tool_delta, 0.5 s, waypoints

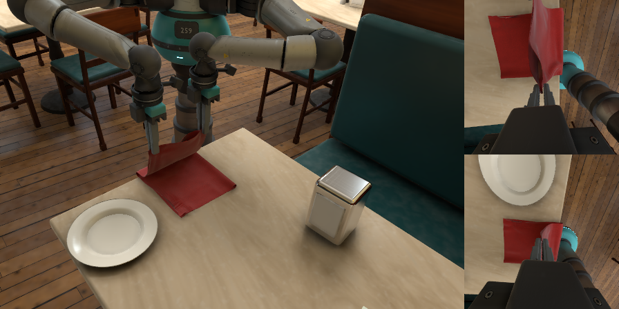R -168 542 705, -1 100 3, -67 -3 74, 2. L -52 545 807, -1 100 5, -68 -4 73, 8. Camera 1429, 3 62 79, 100 -5 0

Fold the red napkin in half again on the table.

R501467556504502500504 L501467554504503500499
